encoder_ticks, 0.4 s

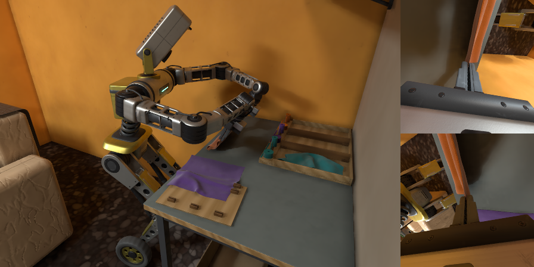R joints 82 20 -81 84 108 -101 -8, 389 -35 819, -44 11 -89, 86 -22 -45, 2. L joints 95 28 -101 75 111 -106 -57, 443 174 821, -44 11 -89, -86 21 46, 3. Torso joints 263. Base. Camera 536 -1020 1321, -22 87 -44, 97 24 -1
2978,2275,1131,3008,3280,901,1955,2,3132,2363,901,2896,3316,839,1402,3,263,0,0,2048

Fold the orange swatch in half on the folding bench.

2954,2227,1120,2828,3258,876,1820,0,3075,2220,886,2627,3283,805,1271,6,264,0,0,2048
